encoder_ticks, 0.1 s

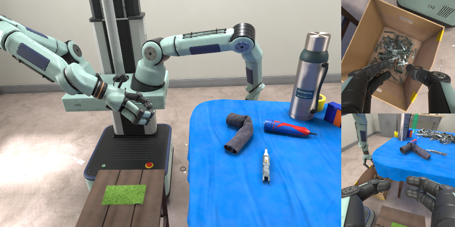R joints 0 53 40 101 4 31 -2, 500 247 814, -15 82 -55, 98 17 0, 32, tips 0 -28 158, 15 27 160, -15 26 160. L joints 68 56 -37 100 51 49 -131, 54 658 393, 12 -22 -97, -90 -44 -1, 38, tips 0 31 176, 15 -30 178, -15 -29 178. Torso joints 286. Camera 1281 391 1277, -85 -8 -52, -6 100 -7
2048,2651,2504,3192,2098,2402,2025,32,0,-28,158,15,27,160,-15,26,160,2822,2686,1622,3183,2627,2607,562,38,0,31,176,15,-30,178,-15,-29,178,286

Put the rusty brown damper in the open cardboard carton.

2046,2647,2504,3191,2098,2404,2027,32,0,-28,158,15,26,160,-15,27,160,2818,2671,1611,3186,2593,2634,573,38,0,31,176,15,-29,178,-15,-29,178,283
